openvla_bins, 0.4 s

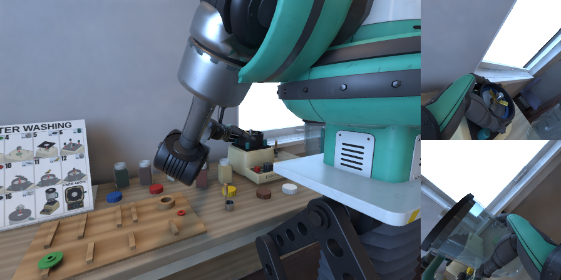R 458 17 823, -97 8 22, 19 -24 95, 96, tips 14 -18 121, 20 113 120, 3 113 122, -13 111 119, -29 104 103. L 164 -18 887, 93 30 22, 16 22 -96, 96, tips 15 10 123, 20 -103 125, 4 -101 126, -13 -99 122, -28 -102 103. Base. Camera 343, -3 -97 -24

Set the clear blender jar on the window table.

128 130 128 128 128 130 255 128 128 128 128 128 128 128 128 128 128 128 128 128 128 128 128 128 128 128 128 128 217 128 128 128 128 128 128 128 128 128 128 128 128 128 128 128 128 128 128
